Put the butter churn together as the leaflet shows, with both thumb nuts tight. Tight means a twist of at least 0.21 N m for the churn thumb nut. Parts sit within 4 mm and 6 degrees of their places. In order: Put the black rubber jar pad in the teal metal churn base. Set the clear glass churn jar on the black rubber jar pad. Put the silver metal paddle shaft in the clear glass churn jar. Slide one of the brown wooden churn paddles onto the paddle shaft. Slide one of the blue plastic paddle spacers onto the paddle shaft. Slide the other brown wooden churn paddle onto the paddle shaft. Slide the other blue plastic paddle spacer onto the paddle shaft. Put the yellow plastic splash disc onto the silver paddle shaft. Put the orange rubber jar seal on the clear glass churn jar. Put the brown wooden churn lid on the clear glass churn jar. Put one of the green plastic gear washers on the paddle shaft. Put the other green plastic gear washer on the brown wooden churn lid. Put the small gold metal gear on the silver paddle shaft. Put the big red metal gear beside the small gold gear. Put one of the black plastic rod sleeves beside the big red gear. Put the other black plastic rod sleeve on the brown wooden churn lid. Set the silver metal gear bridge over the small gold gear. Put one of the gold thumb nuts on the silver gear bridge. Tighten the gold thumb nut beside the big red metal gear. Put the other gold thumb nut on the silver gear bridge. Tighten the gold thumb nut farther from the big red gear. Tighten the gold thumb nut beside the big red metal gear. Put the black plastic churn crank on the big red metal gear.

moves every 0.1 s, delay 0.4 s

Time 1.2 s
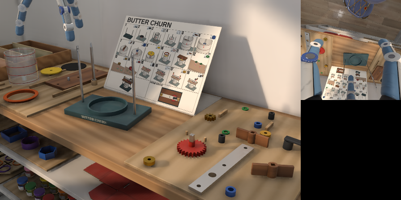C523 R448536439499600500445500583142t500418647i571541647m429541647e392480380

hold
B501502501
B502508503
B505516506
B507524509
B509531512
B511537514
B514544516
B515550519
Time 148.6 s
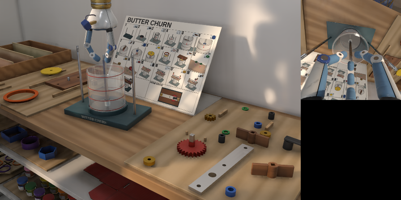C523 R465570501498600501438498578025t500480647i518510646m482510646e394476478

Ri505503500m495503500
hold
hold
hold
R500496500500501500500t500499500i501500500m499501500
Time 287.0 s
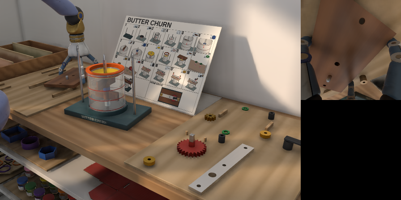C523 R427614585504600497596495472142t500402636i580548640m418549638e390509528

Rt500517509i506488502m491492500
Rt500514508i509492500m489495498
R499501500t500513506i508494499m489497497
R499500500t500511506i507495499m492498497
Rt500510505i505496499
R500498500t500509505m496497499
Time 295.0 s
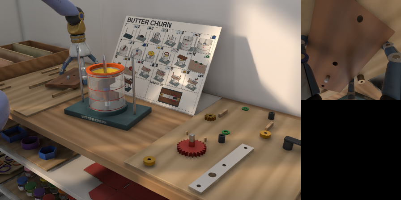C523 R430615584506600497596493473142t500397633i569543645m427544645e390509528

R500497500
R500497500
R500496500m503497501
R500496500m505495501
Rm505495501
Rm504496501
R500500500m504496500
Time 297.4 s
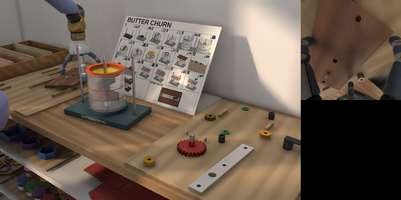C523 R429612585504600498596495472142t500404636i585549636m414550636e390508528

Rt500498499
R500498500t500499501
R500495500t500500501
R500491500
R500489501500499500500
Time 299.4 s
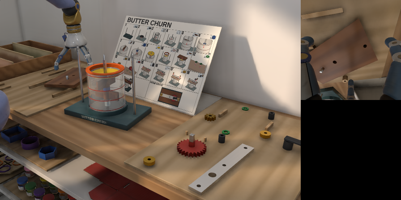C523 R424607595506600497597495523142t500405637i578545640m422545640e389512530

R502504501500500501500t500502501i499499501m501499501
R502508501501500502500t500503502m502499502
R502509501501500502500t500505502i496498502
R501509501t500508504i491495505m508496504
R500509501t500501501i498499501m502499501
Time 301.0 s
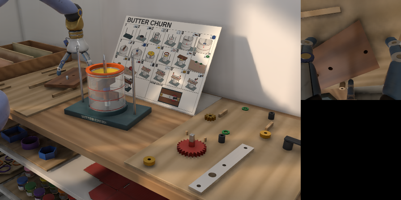C523 R425613596504600498597497524142t500409641i580546640m420546640e391516531

Rt500503502i496498503
Rt500498499i496498502m503498502
Ri496497502m505497502
Ri495497501
Ri496497501m499500500
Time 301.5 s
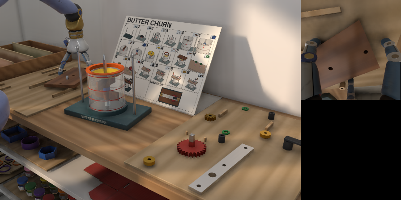C523 R425613596504600498597497524142t500414644i574543645m425543644e391516531

Ri495497500
Ri496498500
Ri496498500
Ri496498500
Ri496498500
hold
Ri497498500
Ri497498500
Ri497498500
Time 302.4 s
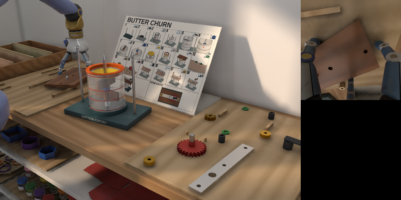C523 R425613596504600498597497524142t500412643i563536647m426542645e391516531

Ri497498500
Ri497498500
Ri496498500
hold
Ri496498500
Ri496498500
Rt500511505m506497503
Rt500521507i484491500m519490506
Rt500529508i473484498m531482508
Rt500530507i468481496m534479507
Rt500529506
Rm531478506
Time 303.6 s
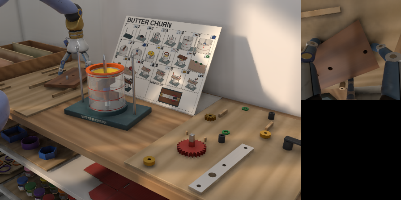C523 R425613596504600498597497524138t500414645i553531647m428542646e391516531

R500501499
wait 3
R500500500m530476506
hold
R500499499
R500498499
R500497500
R500497500500500500500
R500496500i474486496m530476506
R500495500
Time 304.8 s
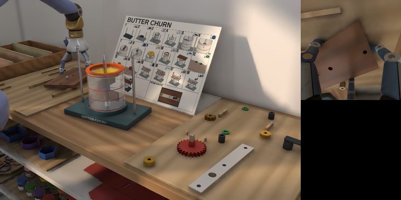C523 R425613596504600498597497524132t500417646i550530647m431542647e391516531

R500496500i476489497m531474506
R499501500t500523504i478489496m531481505
hold
hold
hold
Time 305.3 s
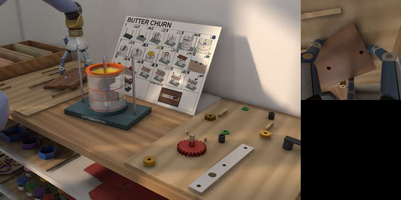C523 R425610596503600498597497524120t500424648i544524648m433540648e391515531

Ri479490496
Rt500511501i487495498m521485503
Rt500502499i504504501m511491501
Rt500491497i520514499m499497498
Rt500488496i524516498m497498498
Rt500488497m496498499
Rt500492497i508505498m497496499
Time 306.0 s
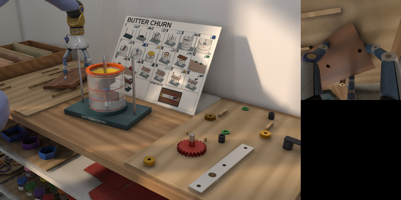C523 R425610596502600498597499524111t500433650i544523648m437540649e392516531

Rm498495500
Rt500499499i499500500
Rt500501500m500495501
Rt500502502i501501501m500496502
Rt500497501i506503500m495499501
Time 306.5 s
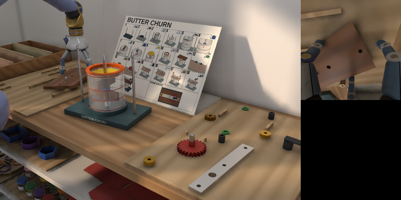C523 R425611596503600498597498524140t500421646i567538646m433541646e392515531

Rt500495500i507503499m494500500
Rt500495499m495501499
Ri502501499
Rm501502500
Rt500501500
Rm502502500
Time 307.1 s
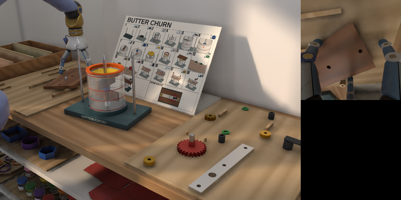C523 R425611596503600498597497524142t500416645i572541646m426540646e391515531

Rt500500499i501501499m500501499
R500498499t500494496i506503496m495504496
hold
Rt500495497i505503496
R500499500
Ri501501499
Rm499500499
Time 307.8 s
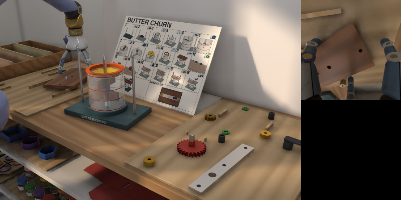C523 R425610596504600498597497524142t500413644i575543644m425543644e391515531

hold
R499496498
R499490497
R499486495
R498485493500498500500
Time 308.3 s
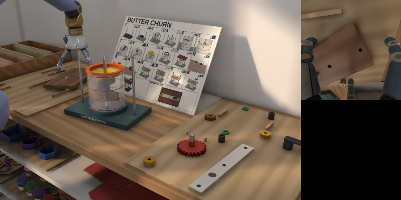C523 R425610596504600498597497524142t500408641i580546641m421546641e391515531

R497489489500492499500t500503502i495497503m504498503
R496494486501486499500t500502501i498499501m501499501
R495497484501483499500t500503502i495497503m504498503
R496498483501482498500t500508504i489494505m511494505
R495499483501482498500t500501500i499499500m503499501
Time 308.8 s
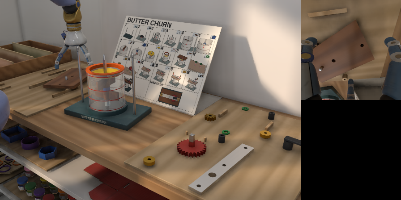C523 R424604593504600499596496527142t500408641i580546641m421546641e390510529

R495499483500482498500t500505502i493496503m509495504
R495499482500482498500t500497499i505503498m495503498
R495499482501482499500t500499501i503502500m496502499
R496499482501482499500t500498500i504503499m495503498
R496499483501482498500t500502501i500500501m500500501
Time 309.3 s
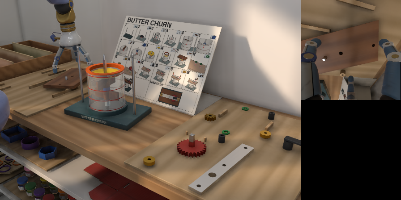C523 R422603585507600503584493553142t500415644i571541645m429541645e389498522

R496499483500482498500t500501500i499500500m500499500
R495499483500483499500i499499500m501499500
R496499484501484499500
R495499485501484498500t500501500i500500501m501500500
R496499486500486498500t500501501
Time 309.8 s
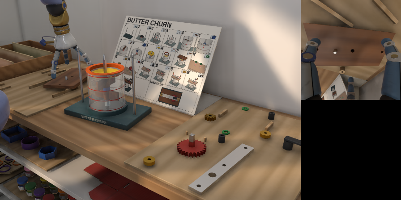C523 R419603575509599508558488581142t500414644i575543644m425543645e389490514

R497499489500489499500
R498500492500492500500i499499500
R498500495500495500500
R499499498500497500500
hold
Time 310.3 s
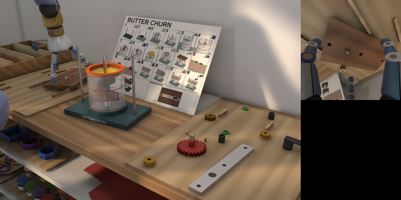C523 R417602567510599512531486594142t500415645i575543645m426542645e389484507

hold
hold
R500504499t500502501i499500501m499500500
R501508499t500506502i494497502m505497502
R501509500499499501500t500502501i499499501m500500501
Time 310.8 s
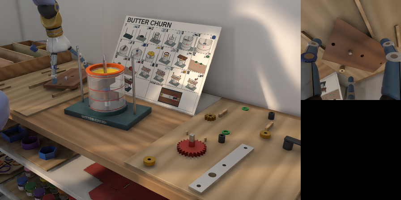C523 R416602565509599513524485596142t500415645i574542645m427542645e390483505

R500508500t500502501i497498501m502499501
R500507500t500499500i501500500m500500501
R500507500i499500500m502499501
R500506500t500502501i496498502m503498502
R500505500t500501500i499500500m501499500
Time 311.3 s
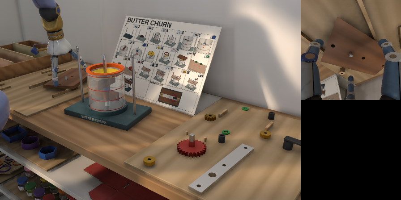C523 R417605565508599512524487596142t500419647i571541646m428542646e391484506

R500503500
hold
Rt500499500
hold
Rt500503500i497498500m503499500
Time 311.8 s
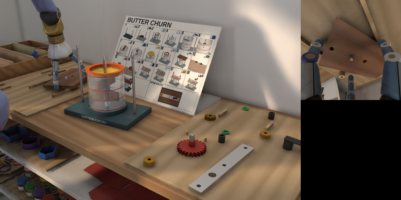C523 R417609565508599512524487596142t500420647i569540647m430540647e392486508

Rt500505500i495497500m505498500
R500499500m505498500
Rt500504500i496497500m504497500
Ri496497500m504497500
Rt500503500i496497500m504497500
Rt500498500i496498500m504498500
Ri496498500m504498500
Ri496498500m504498500
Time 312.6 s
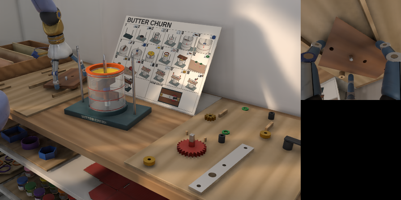C523 R417609565508599512524487596133t500424647i564537647m436537647e392486508

Ri496498500m504498500
Ri495498500m504498500
Ri495498500m504498500
Ri495497500m504498500
Ri496497500m504497500
Ri496497500m504497500
Ri495497500m504497500
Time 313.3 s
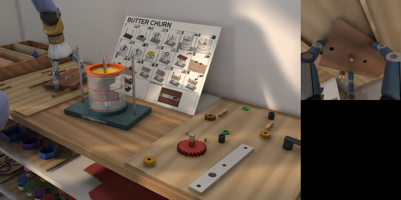C523 R417609565508599512524487596122t500422647i556532647m443533647e392486508

Ri495497500m505498500
Ri495497500m505498500
Ri495497500m505498500
Ri495498500m504497500
Ri495498500m504497500
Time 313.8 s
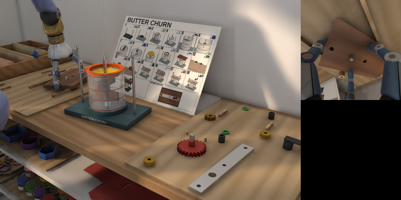C523 R417609565508599512524487596111t500423647i548528646m450529647e392486508

Ri496497500m504497500
Ri496497500m504498500
Ri496497500m504498500
Ri496498500m504498500
Ri496498500m504498500
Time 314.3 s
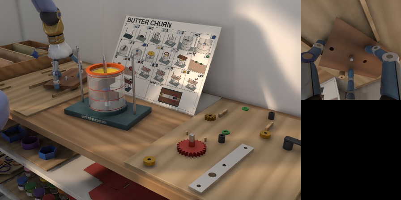C523 R417609565508599512524487596101t500423647i542524646m456525646e392486508

Ri496498500m504498500
Ri496498500m504498500
Ri496498500m504498500
Ri496498500m504497500
Ri496498500m504497500
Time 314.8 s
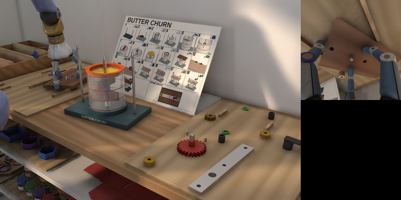C523 R417609565508599512524487596093t500422647i536521647m461522647e392486508

Ri496497500m504497500
Ri496497500m504498500
Ri496497500m505498500
Ri496498500m505498500
Ri496498500m504498500
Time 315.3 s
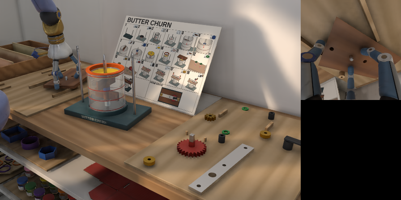C523 R417609565508599512524487596085t500422647i531518647m467519647e392486508

Ri496498500m504497500
Ri496498500m504497500
Ri496498500m504497500
Ri496498500m504497500
Ri496498500m504498500
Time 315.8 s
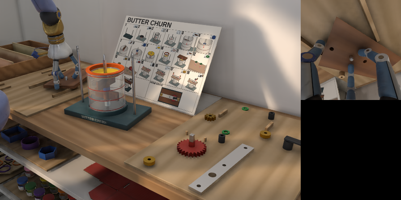C523 R417609565508599512524487596077t500422647i526515647m473516647e392486508

Ri496498500m504498500
Ri496497500m505498500
Ri496497500m504497500
Ri496497500m504497500
Ri495497500m505497500
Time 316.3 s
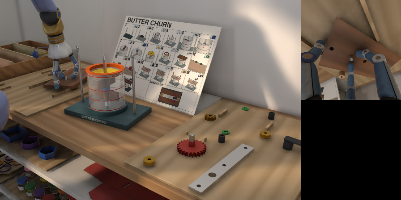C523 R417609565508599512524486596068t500422647i520512647m478513647e392486508

Ri495497500m505497500
Ri495497500m505497500
Ri495497500m505497500
Ri495497500m505497500
Ri495497500m505497500
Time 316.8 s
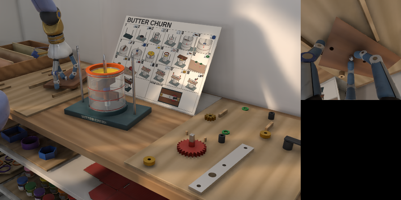C523 R417608565508599512524486596060t500422647i515508647m484509647e392486508

Ri499499500m505497500
Rt500505500i496498498m502499498
Rt500518501i490495494m508495495
R500502499t500525501i481490488m516491489
Rt500531500i474485481m524486482
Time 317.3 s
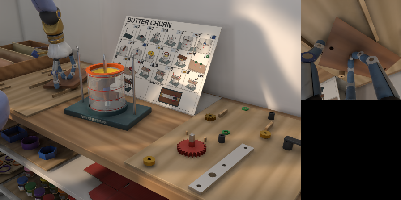C523 R416608565508599512524486596052t500422647i511506648m489506647e392486508

Ri475484481m525485482
hold
Rt500527501m524485482
hold
hold
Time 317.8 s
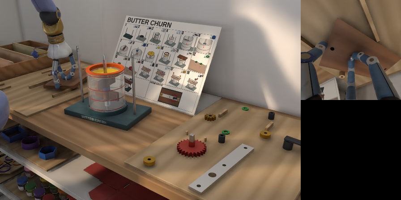C523 R416608565508599512524486596047t500429646i509507647m490507647e392486508

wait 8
Rm524486482
hold
hold
hold
hold
hold
hold
Ri475484481m525487482
hold
hold
hold
hold
Rt500514502i487492492m513493493
Rt500499500i499500500m501500500
Ri501500500m499500500
Rt500499500i501501500m499501500
R501502500t500499500i502501500m498501500
Rt500498500i503502500m498502500
Rt500501501i509504500m491504500
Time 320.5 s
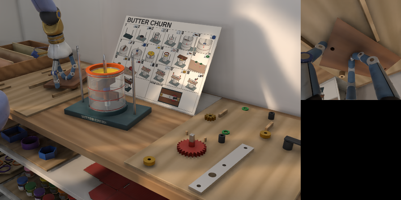C523 R416608565508599512524486596050t500427645i510508647m489508647e392486508

Rt500505501i515507500m484507500
R500501500t500508501i521510499m477511499
Rt500509501i525513498m474513498
Rt500513501i508504500m493503500
Rt500517501i483490497m518490497
Rt500523500i468482492m532482492
Rt500523498i467481487m533481487
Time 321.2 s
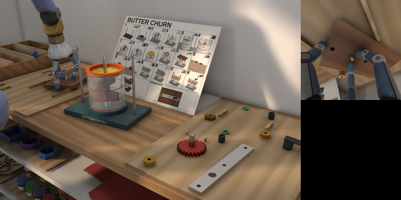C523 R417609565508599512524487596063t500427646i519512646m480512646e392486508

Rt500515498i480488490m520489490
Rt500506500i528516507m473515507
hold
hold
hold
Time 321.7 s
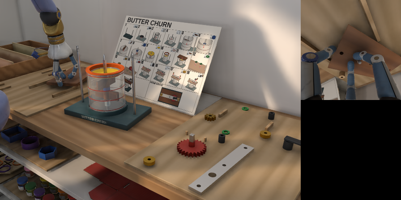C523 R417609565508599512524487596027t500454647i508505640m491505640e392486508

Ri507504500m496503500
Ri503502500
Ri501500500
Rt500499500i499500500
hold
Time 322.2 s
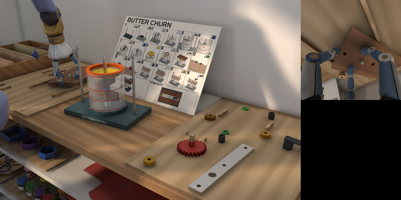C523 R417609565508599512524487596063t500460647i534520647m466519647e392486508

Ri499500500
Rt500497500i502501500m497502500
Rt500491500i507504500m492505500
Rt500487500i511506500m489507500
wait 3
Rt500497500i503502500m497501500
R500500501t500492500i507504500m493504500
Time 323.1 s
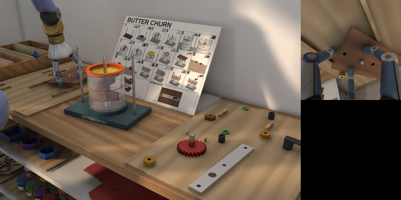C523 R417609565508599512524487596080t500451647i541524647m458524647e392486508

R500500502t500497500i503501500m497501500
R501500503t500494500i506503500m494503500
R501499504t500499500i502501500m498501500
R501499506501500500500t500493500i506504500m494504500
R501500508t500489500i509506500m490506500
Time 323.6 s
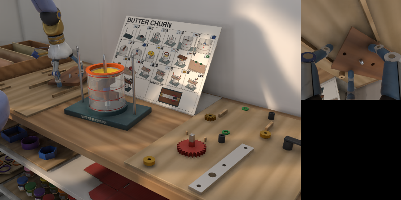C523 R417609565508599512524487596097t500443647i549528647m451528647e392486508

R502500509501500500500t500486500i514508500m486508500
R503499509502499499500t500486500i515509499m484509499
R503500509t500488498i512507498
R502500508501500500500t500492499
R502500507501500500500
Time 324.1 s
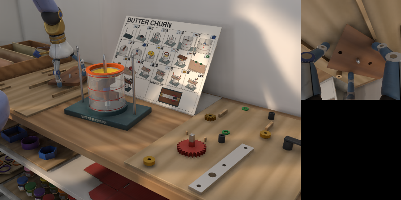C523 R417609568508599513524486596120t500431647i559534647m441534647e392487509

R501499506t500498500
R501499504501500500500
R501500503
hold
hold
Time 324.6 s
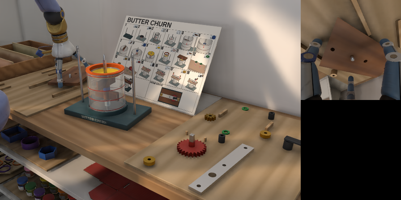C523 R419609572508599515523484596142t500416646i573542645m427542646e393489511

Rt500502501m501499501
Rt500507501i496498501m505497501
R499500499
Ri497498501m504498500
Rt500504500i495497501m504498500
R500500500i495497501m504498500
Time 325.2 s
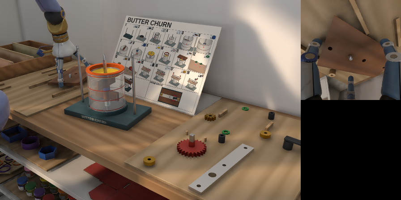C523 R419609574508598515523483596142t500417646i573542645m428542646e393490511

Rt500498500i495497500m504498500
Ri496498500m504498500
Ri497498500m503498500
Ri496498500m503498500
Ri496498500m503498500
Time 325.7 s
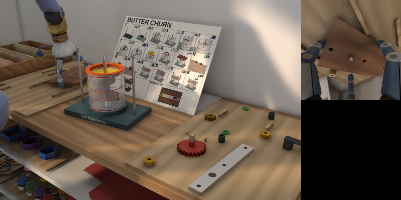C523 R419609574508598515523483596136t500424647i566538647m435538647e393489511

Ri496498500m503498500
Ri496498500m503498500
Ri496498500m503498500
Ri496497500m504498500
Ri496497500
Ri496497500m504498500
Ri496498500m504498500
Ri496498500m504498500
Ri496498500m504498500
Ri496498500m504498500
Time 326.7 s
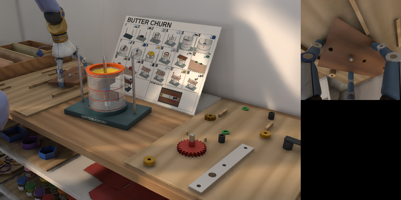C523 R419609574508598515523483596121t500421647i555532647m445532647e393490511

Ri496497500m504498500
Ri496497500m504498500
Ri496497500m504497500
Ri496498500m504497500
Ri496498500m504497500
Ri496498500m504498500
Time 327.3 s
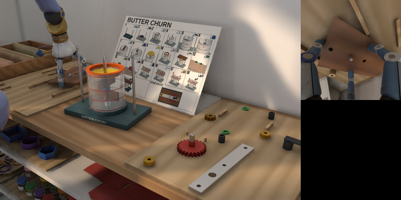C523 R419609574508598515523483596112t500421647i549528647m451529647e393490511

Ri496498500m504498500
Ri496498500m504498500
Ri496498500m504498500
Ri496498500m504497500
Ri496498500m504497500
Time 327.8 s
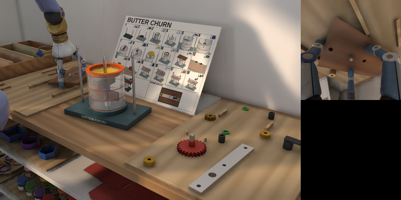C523 R419609574508598515523483596103t500421647i543524647m457525647e393490511

Ri496497500m504497500
Ri496497500m505498500
Ri496497500m505498500
Ri495498500m505498500
Ri495498500m505497500
